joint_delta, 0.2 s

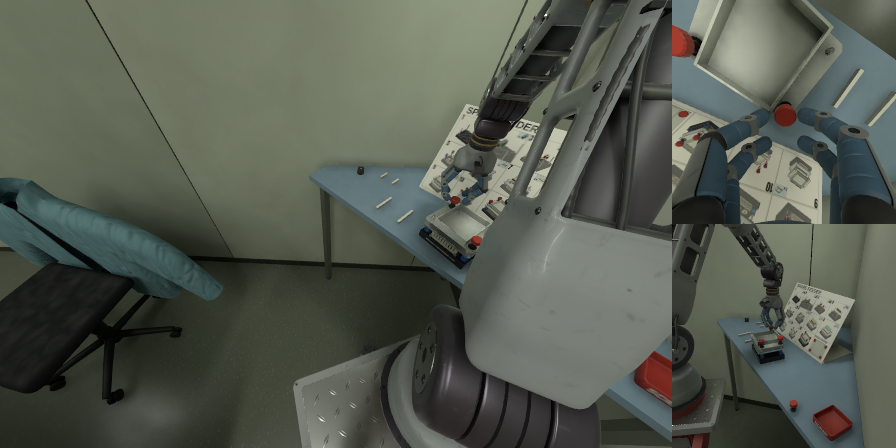R joints 40 24 111 0 45 -93, 686 -325 114, 0 0 -100, 60 80 0, 31, tips 18 -24 147, 18 23 147, -18 23 146, -18 -23 146. Torso joints 355. Base. Camera 307 166 527, 66 -21 -73, -30 -95 0

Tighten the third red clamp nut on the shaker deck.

R491497503499500225501t500500500i500500500m500500500r500501500 B500500500
